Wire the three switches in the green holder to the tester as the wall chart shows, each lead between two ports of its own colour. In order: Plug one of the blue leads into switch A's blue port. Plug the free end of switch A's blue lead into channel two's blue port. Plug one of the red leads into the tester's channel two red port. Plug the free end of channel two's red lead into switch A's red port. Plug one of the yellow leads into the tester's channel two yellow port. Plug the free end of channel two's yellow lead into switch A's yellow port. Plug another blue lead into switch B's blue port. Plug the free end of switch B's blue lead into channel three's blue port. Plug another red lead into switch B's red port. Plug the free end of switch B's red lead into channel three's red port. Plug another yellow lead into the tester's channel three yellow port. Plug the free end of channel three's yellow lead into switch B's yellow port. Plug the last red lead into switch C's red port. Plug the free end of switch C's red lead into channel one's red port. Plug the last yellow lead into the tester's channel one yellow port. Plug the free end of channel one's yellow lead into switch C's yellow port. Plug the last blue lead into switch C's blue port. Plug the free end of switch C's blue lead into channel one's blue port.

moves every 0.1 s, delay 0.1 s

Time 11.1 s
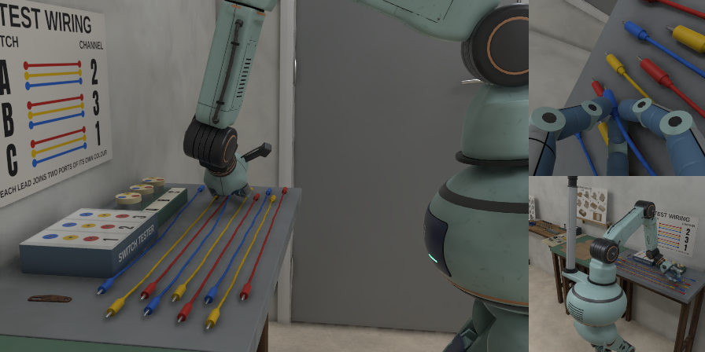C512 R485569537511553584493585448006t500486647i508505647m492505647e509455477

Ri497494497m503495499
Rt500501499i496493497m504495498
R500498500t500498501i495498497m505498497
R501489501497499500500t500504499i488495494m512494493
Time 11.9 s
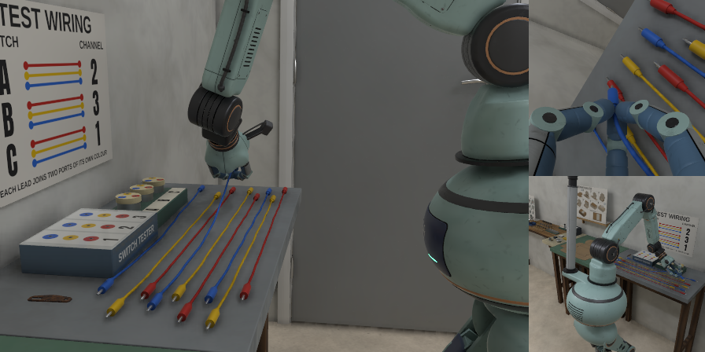C512 R485560537507560580496580440000t500489646i505504646m495503646e516444478

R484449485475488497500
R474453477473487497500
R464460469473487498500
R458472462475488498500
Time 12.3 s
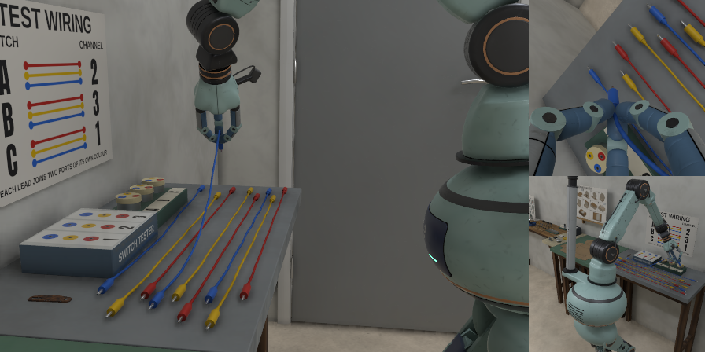C512 R476537527498586551513551415000t500489646i505504646m496503646e535423477

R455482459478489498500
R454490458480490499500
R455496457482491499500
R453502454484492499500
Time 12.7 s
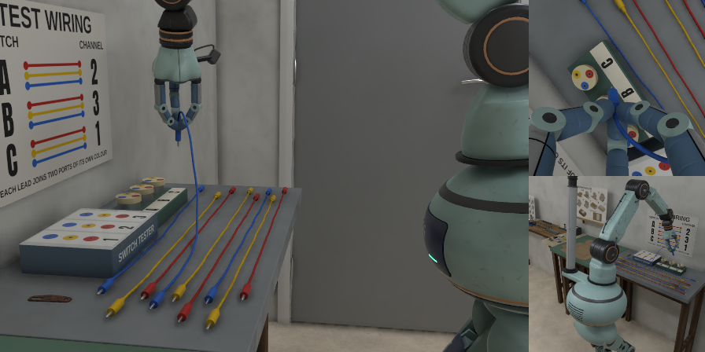C512 R457530509494597522528523407000t500489646i504505646m496503646e534424476

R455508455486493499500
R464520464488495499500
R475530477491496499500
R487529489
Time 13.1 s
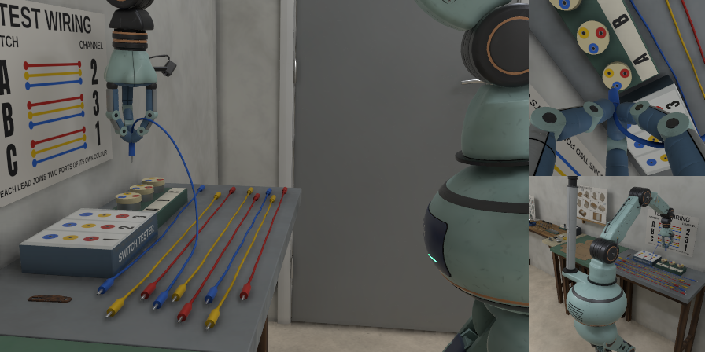C512 R440536492495600504537506407000t500489646i504505646m496502646e522435475

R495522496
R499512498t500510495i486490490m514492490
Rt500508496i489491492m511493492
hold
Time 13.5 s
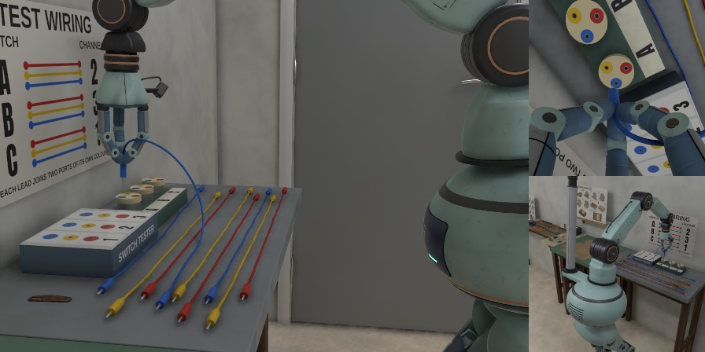C512 R438543490495600501538503408000t500488646i504505646m496502646e517441475

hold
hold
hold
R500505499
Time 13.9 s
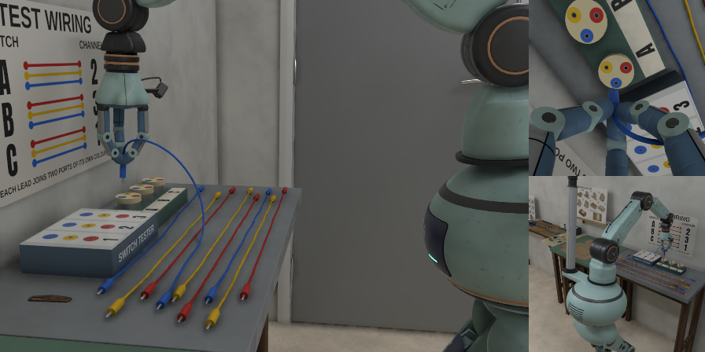C512 R438543490495600501538503408000t500488646i505504646m496502646e517441475

R500510497
R500511497
R500508499
R500504500
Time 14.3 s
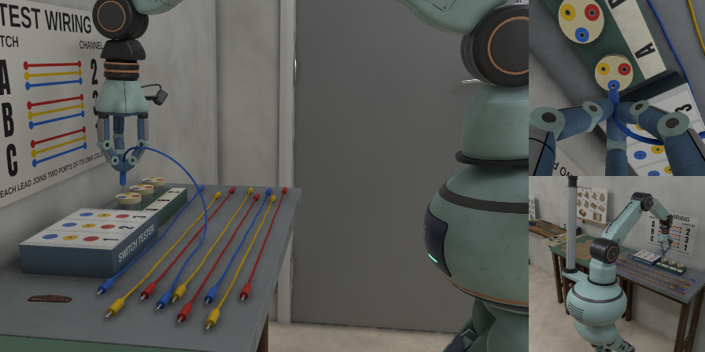C512 R438547489495600501538503408000t500488646i505504646m496502646e516443475

hold
hold
hold
R499502499
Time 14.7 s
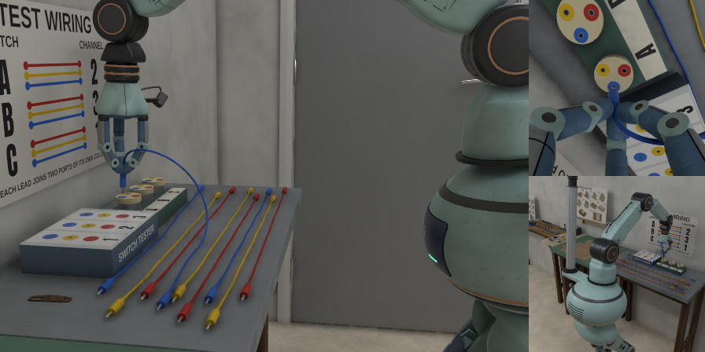C512 R438547490495600501538503408000t500488646i505504646m496502646e516443475

R499503498
R499503498
R499502498
R499503499
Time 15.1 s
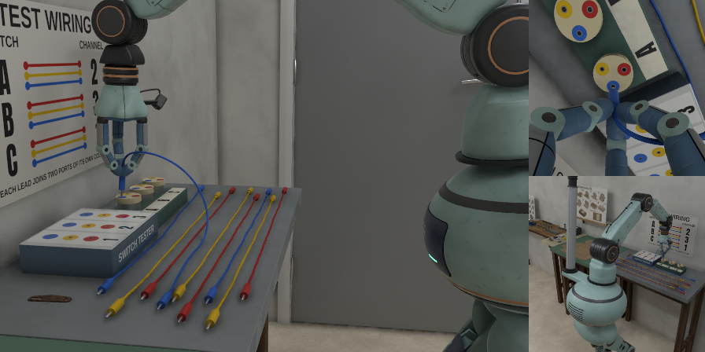C512 R437549489495600501538503408000t500488646i505504646m496502646e515444475

R499503500
R499503501t500510495i488491492m512494492
R499505501t500511494i486490490m514493490
R499506502t500512494i484489489m515492490
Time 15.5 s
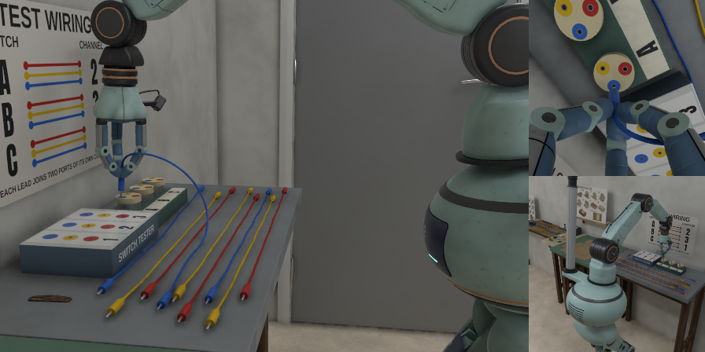C512 R437549489494600501538503408000t500488646i505505646m496502645e515444475

R498505502t500513494i483488488m516491489
R499505502
R500508501t500513493
R499510500
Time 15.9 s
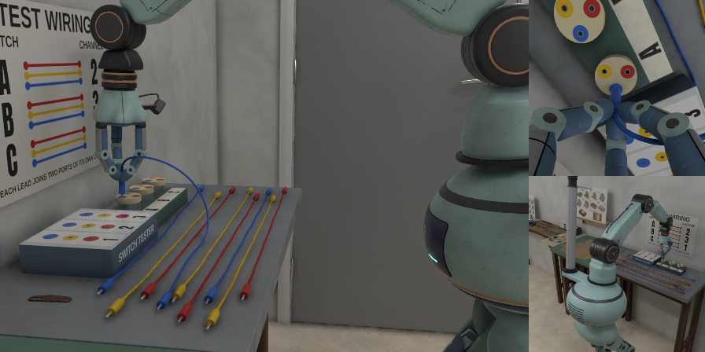C512 R436551489495600501538503408000t500488646i505505647m496501645e514446475

R499512500
R500511500
Rt500508496i489489491m511497493
Rt500505498i494491495m506500497
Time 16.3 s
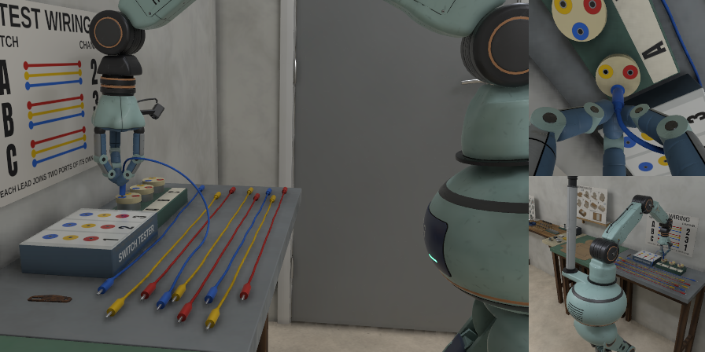C512 R435553489494600502538504408000t500489645i502506646m498497643e513447475

Rt500497501i499494501m497506503
hold
R502503501i498493500
R501504501t500506498i494491495m506501498
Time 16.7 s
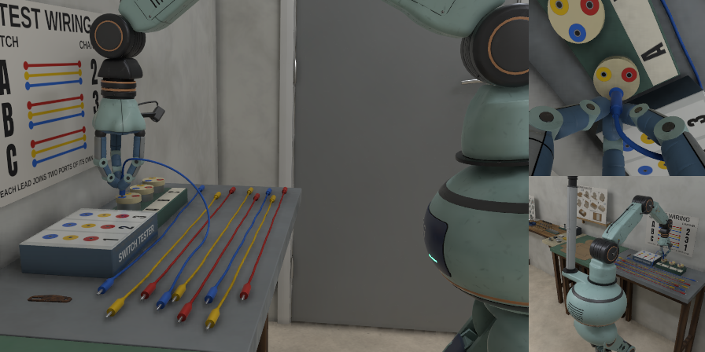C512 R436554489494600501538503408003t500485647i503507649m494499646e513447475

Rt500512495i488488489m514497493
Rt500516492i483484484m519493488
R501502500
Ri486486487
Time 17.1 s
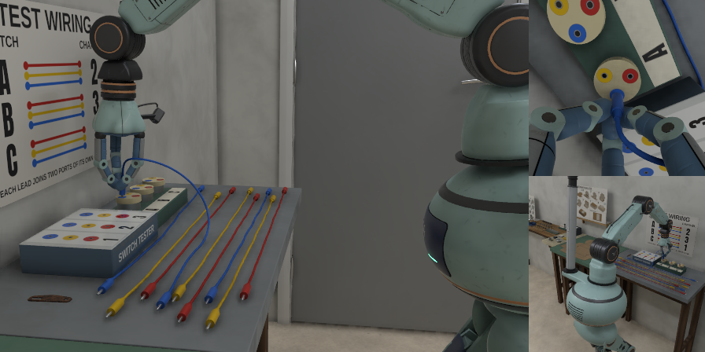C512 R436555489494600501538503408000t500488646i499505645m496497645e513448476

Ri487486488
R502498500
R503494500t500501500i502495500m503505501
R502486500t500506497i495491495m509501496
R502478501t500512494i489487490m516498491
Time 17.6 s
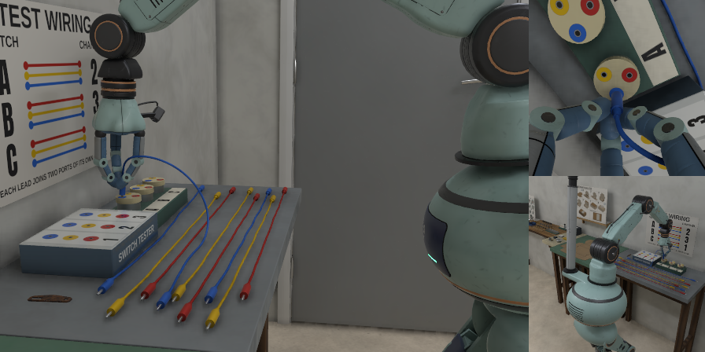C512 R436554489494600501538503408002t500486647i500507646m495496645e513447475

R501478501t500515492i485485487m518496489
R500483500t500509496i490489492m512499494
R499490500t500510495i489488491m514498493
R500501500t500512494i487487489m516497491
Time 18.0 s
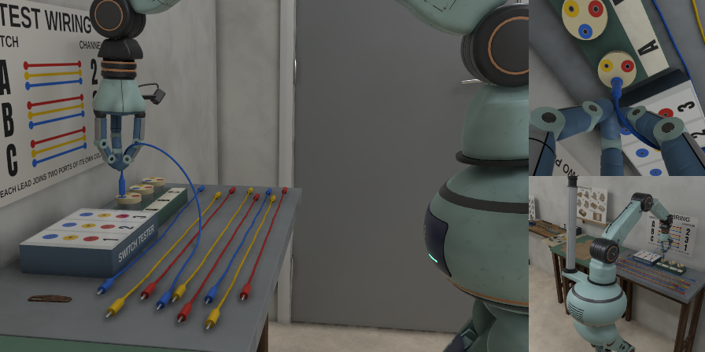C512 R436545489494600501538503408000t500487646i500506646m496496645e516443475

hold
hold
hold
hold
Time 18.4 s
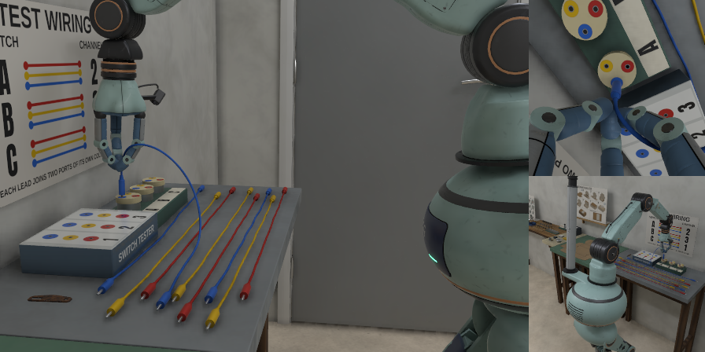C512 R436546489495600501538503408001t500487646i499506646m496496645e516443475

Rt500513493i487486488m517497490
Rt500514492i486486487m518496489
R498499499
R496498498t500514493i486486488
R497499498
hold
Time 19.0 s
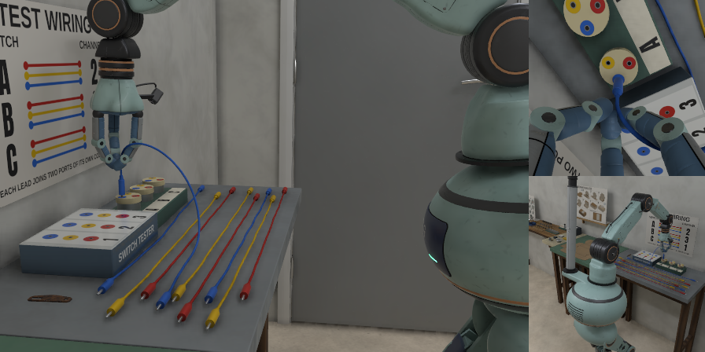C512 R435546489495600501538503408000t500487646i499506646m496496645e515444475

hold
hold
Ri486488488m516495490
Rt500508495i494492493m508499494
Rt500499499i507500499m495507500
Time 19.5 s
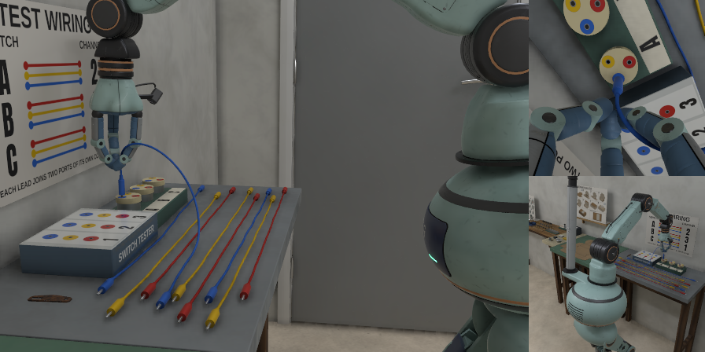C512 R435546489495600501538503408001t500487647i499506646m496496645e515444475

Rt500494500i516506501m487511502
Rt500494501i516505502m487511503
Rt500495501i512502502m491510503
Rm496505501
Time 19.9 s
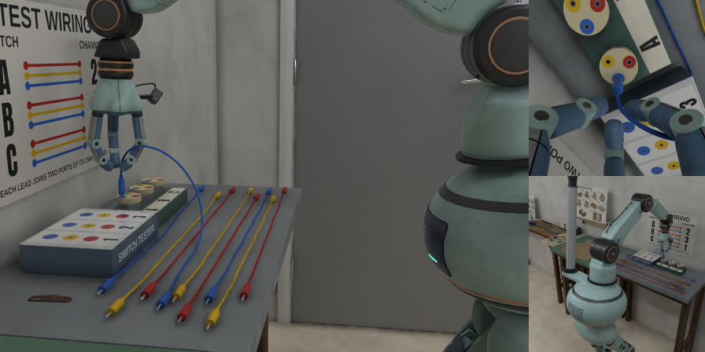C512 R435546489495600501538503408018t500482647i513511646m485506646e515444475

Ri503499500m499503500
R500499501
R502494504499500498500
R504490506499501497500
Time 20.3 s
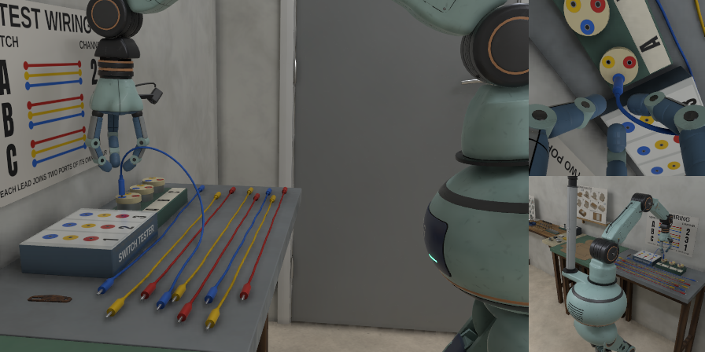C512 R435545489495600501538503408023t500481647i517510647m483510647e515444475

R503493504
R501497502500500499500
hold
hold
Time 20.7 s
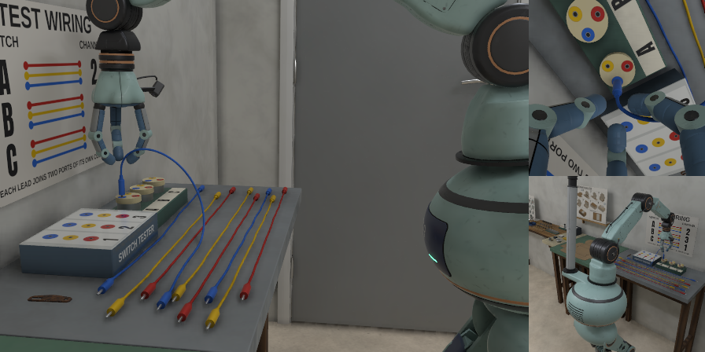C512 R436543491498600500538501407023t500481647i517510647m483510647e516444476

hold
hold
R500509500
R500517500
R500520499
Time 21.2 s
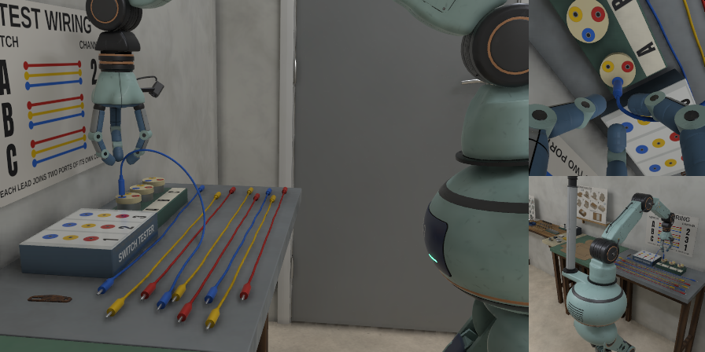C512 R436544491498600500538501407023t500481647i517510647m483510647e515444476

R500518499
R501513499
R501507500
R500503500
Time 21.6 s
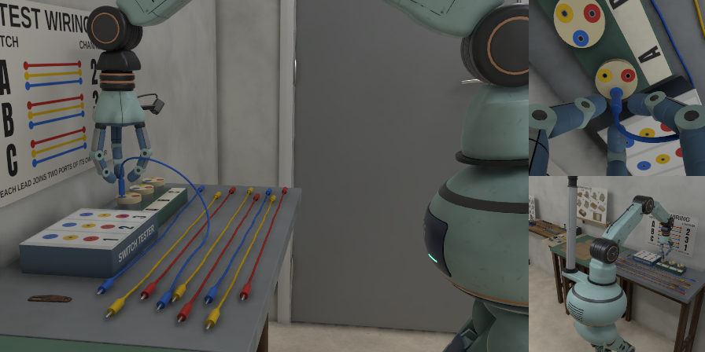C512 R437552490498600500538501407023t500481647i517510647m483510647e513448476

R500501500
hold
hold
Rt500506500i495497500m504498500
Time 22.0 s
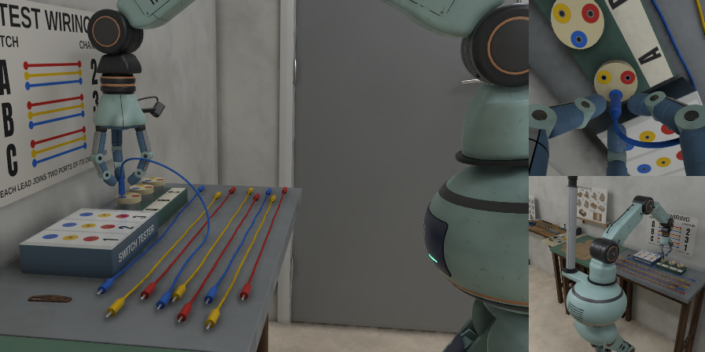C512 R437552490498600500538501407023t500481647i517510647m483510647e513448476

hold
Rt500506500m504498500
Rt500506500i495497500m505497500
Rt500506500i495497500
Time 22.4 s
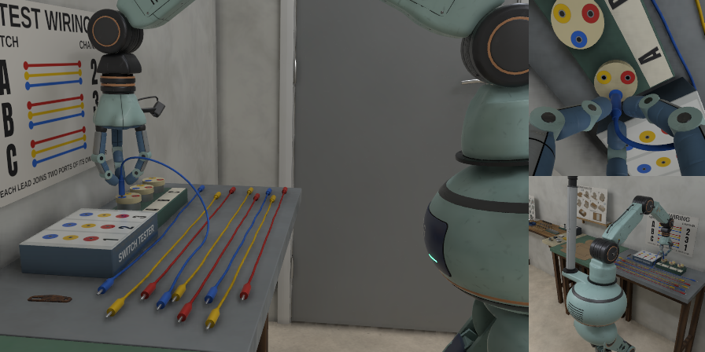C512 R437552490498600500538501407013t500486647i513507647m486508647e513448476

Rt500500499i495497500m505497500
Rt500499499i499499499m505497499
Rt500506498i494497497m505497498
Rt500512495i488494492m511494493
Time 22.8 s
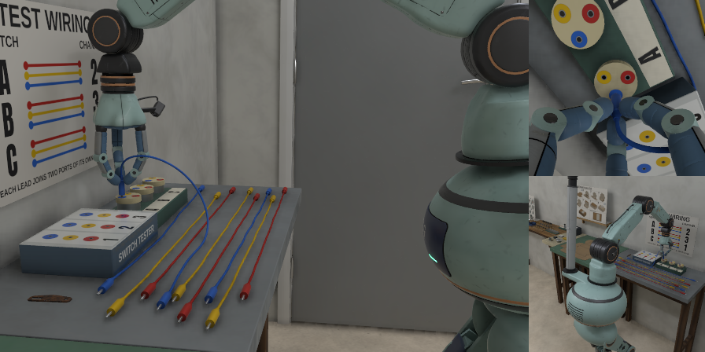C512 R437552490498600500538501407008t500487647i510505647m490505647e513448476

Rt500514494i486493491m513493491
Rm512493492
R500502500t500509496i491495495m508495495
R500504500t500507497i493496496m506496496
R500507499
R500509499i492495496m507496496
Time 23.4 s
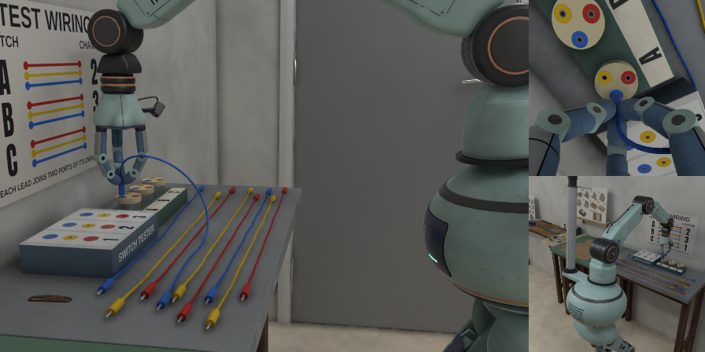C512 R437552490497600500538501407005t500490647i509506646m490506646e513448476

R501510500t500509496i490494495m509495495
R501511500m510494495
Rt500510495i488493494m511494494
Rt500511495i487492493m512493494
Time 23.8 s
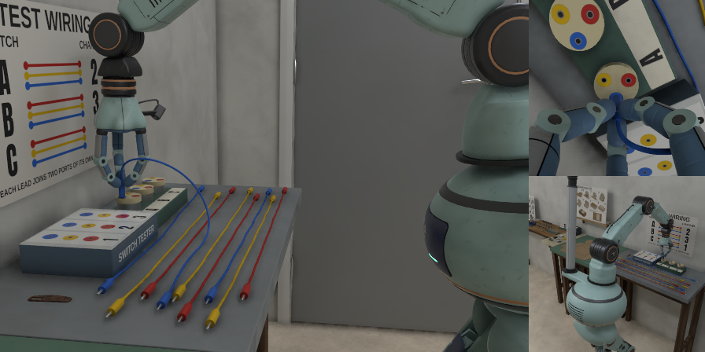C512 R437554491497600501538501407005t500490647i509506646m490506646e512449476

Rt500512494i486492492m513492493
Rt500513493i485491491m514492492
R499501500500500500500t500514493m515491491
Rt500515492i484490489m516491490
Ri483490489m517490490
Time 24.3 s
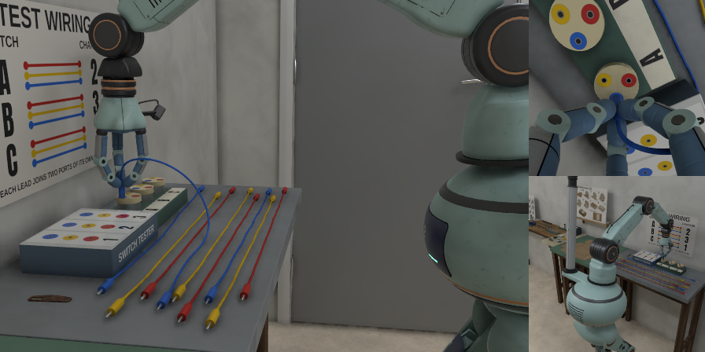C512 R437554491497600501538502407005t500490647i509505646m491506646e513449476

hold
R500500500
hold
Rt500514493i484491491m515491491
Rt500509495i490494494m509494494
R500500500t500507497i493496496m506496496
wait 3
Rt500508496i491494495m508495496
R500502500t500507496i492495496m507496496
R500506500t500501498i498498498m502499498
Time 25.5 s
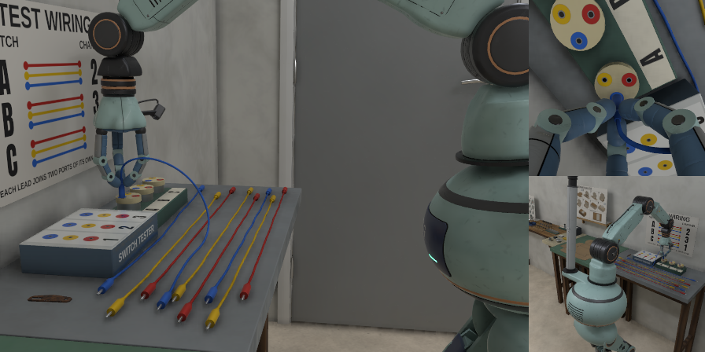C512 R437554491497600501538502407005t500490647i509506646m490506646e513448476

R500508499500500499500t500493499i505503500m496502500
Rt500491500i508504500m493504501
R500505500t500491500i508505501m493504501
hold
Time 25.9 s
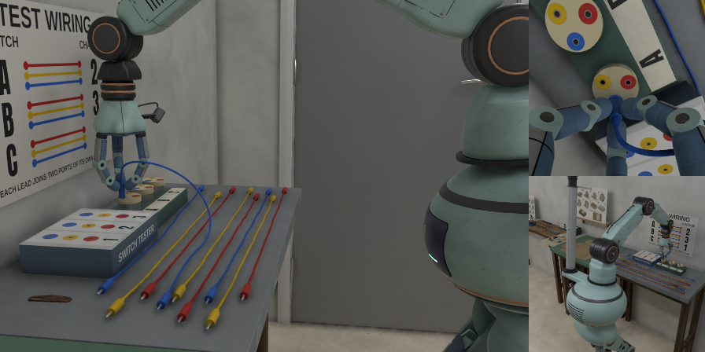C512 R437556490498600501538501407014t500485646i512507646m487507646e512450476

Rt500498500i502501500m498501500
hold
R500499500t500501500
R500498500
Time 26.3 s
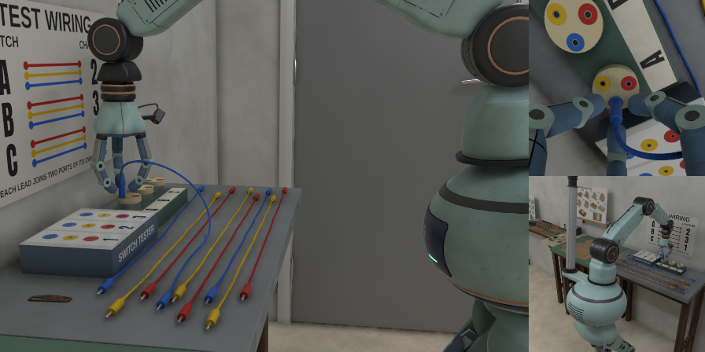C512 R437556490498600501538501407024t500479646i517510646m482510647e512450476

R500495500
R499490499
R500482499
R501471499500501500500
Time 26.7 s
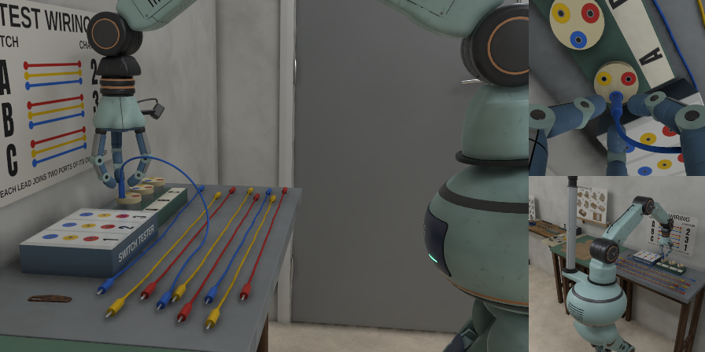C512 R436552490498600501538501407024t500480646i517510646m482510647e513449476

R503460494500506499500
R508449483501514498500
R513453471501521497500
R517469462501527497500
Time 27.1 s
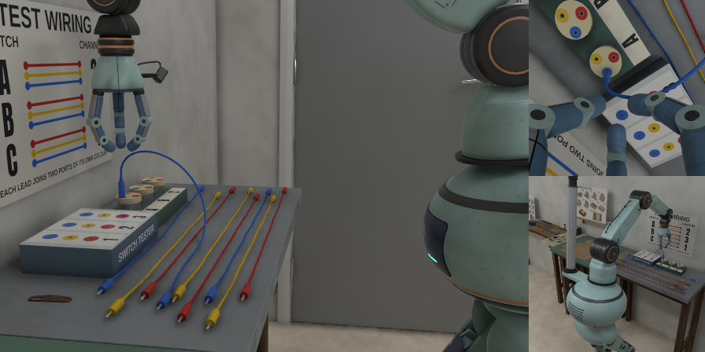C512 R439534485499600502524502403024t500480646i517510646m482510647e518440474

R521485456502530496500
R522495455502531495500
R523500452501532496500
R522504449501531496500
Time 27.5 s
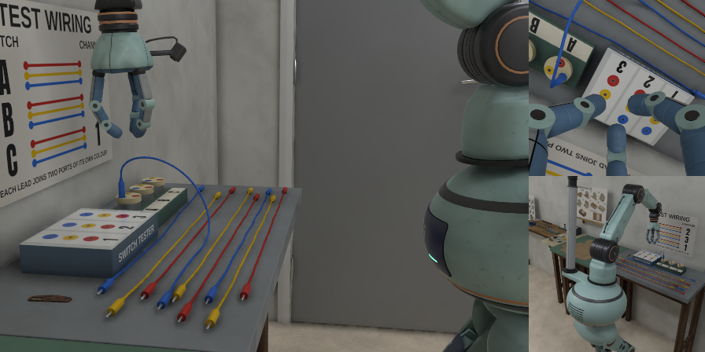C512 R448528467506600503479504402024t500480646i517510646m482510647e524431465

R523508444501531496500
R524512442501532496500
R525517442501532496500
R526523442501531496500
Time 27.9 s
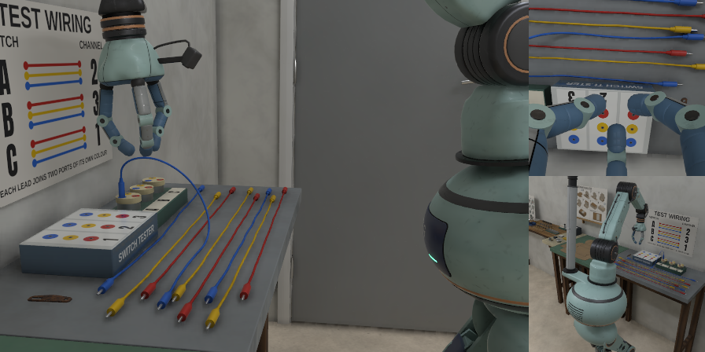C512 R459532443512599501437508422024t500480646i517510646m482510647e527429456

R525531446500528496500
R523541452500524497500
R518546464500518498500
R511547476500512498500
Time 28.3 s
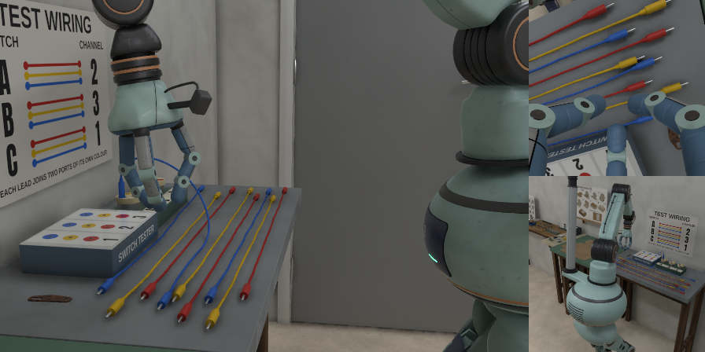C512 R469547420516599498413513452024t500480646i517510646m482510647e525432446

R505542487500507499500
R501531495499504500500
R500519498
R500508500
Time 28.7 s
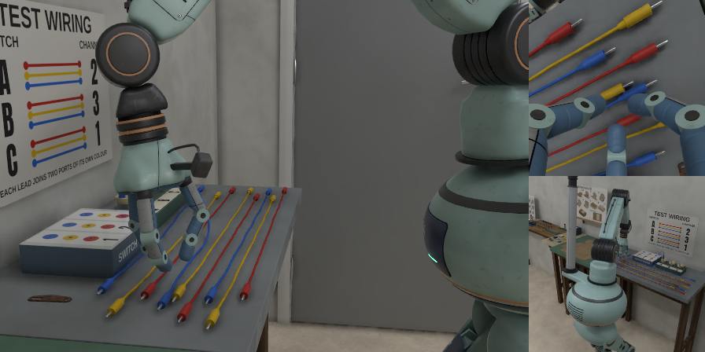C512 R471562415518598496409515461024t500480646i517510646m482510647e519441441

hold
hold
Rt500506500i504502499m504498500
hold
Ri504503499m504498500
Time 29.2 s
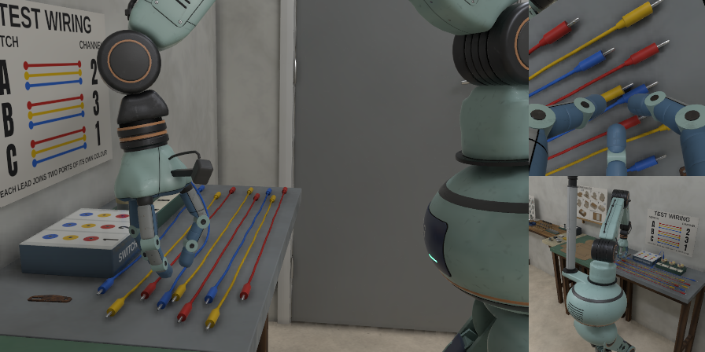C512 R471563415517598496409514461023t500481646i518510646m483510647e519442441

Ri506504501m504498500
Ri506504501
Ri507504501
Ri506503501
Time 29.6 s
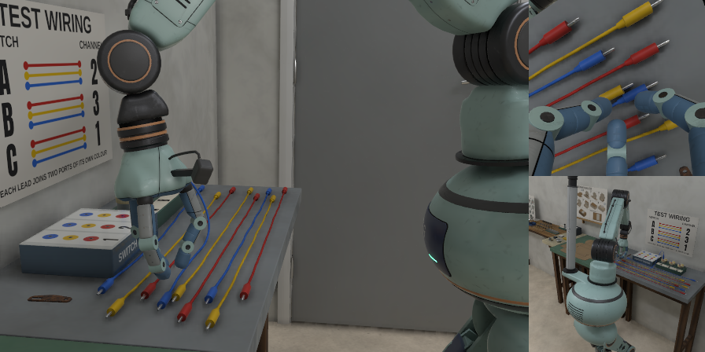C512 R471563415517598496409514461021t500486646i524514646m488507647e519442441

Ri506504500
Ri506504500
Ri505503500
hold
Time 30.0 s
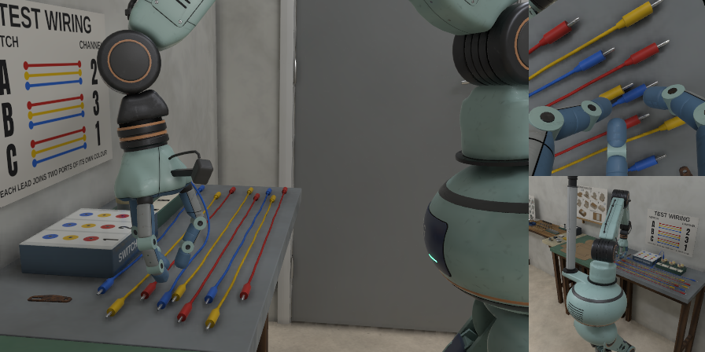C512 R471563415517598496409514461026t500486646i531518647m489507647e519442441

hold
R498510499
R497519498
R497520498501501500500
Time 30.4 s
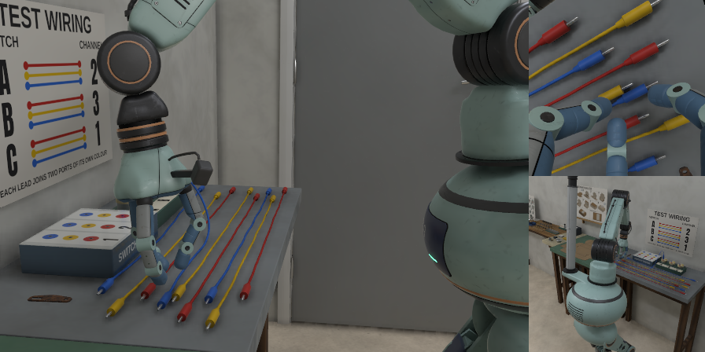C512 R471565415517598496409514461028t500486646i533520647m489507647e518443441

R499515499
R499509500
R500507500
R500506499t500498502
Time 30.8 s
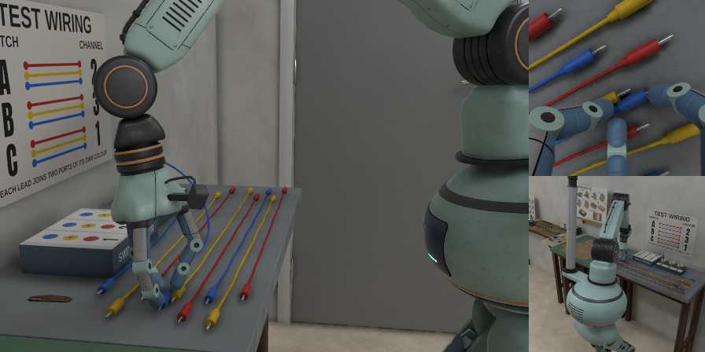C512 R470571415517598496409515461026t500489645i534520647m489507647e515447439

Rt500498502
Rt500498502
Rt500498501
Rt500498501
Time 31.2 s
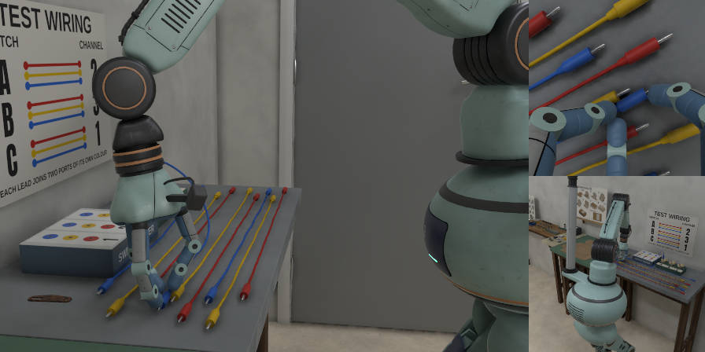C512 R470571415518598496409515461025t500491644i534520647m489507647e515447439

Rt500505501i501500500m504498500
Ri502500500
Ri502501501m504498500
R501503500500500500500t500504500i502502501m504497499
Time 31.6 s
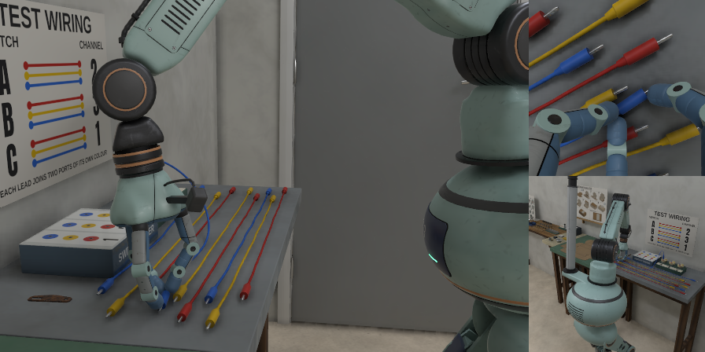C512 R470571414517598496409514461022t500494645i534519646m490506647e515448439

Rt500502501i501503501m505496498
Rt500500502i500503502m505495498
Rt500497502i499503502m506493497
Rt500495501i498503502m506493496
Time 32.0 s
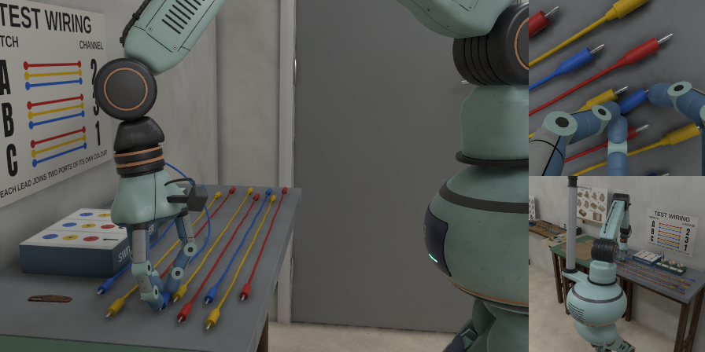C512 R470571414517598495409514461020t500494647i534519646m492505648e515447440

hold
hold
hold
hold
